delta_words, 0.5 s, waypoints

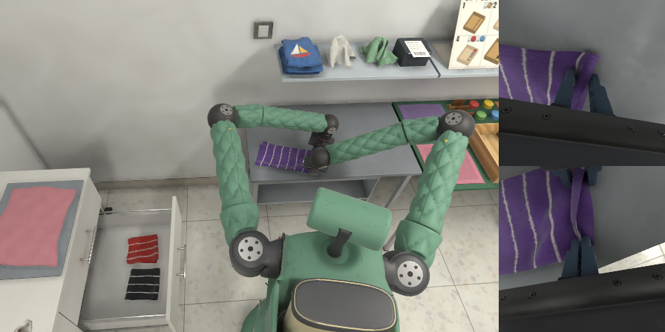R 337 1372 1047, 0 90 43, 98 7 -16, 2. L 367 1375 1135, -12 99 -4, 95 10 -30, 22. Base. Camera 2120, 2 79 61, 100 -3 0

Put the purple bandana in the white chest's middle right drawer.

R down 1 tipaway 0 close 1 L left 6 down 2 away 1 tipaway 1 tipleft 4 close 13 B500500500
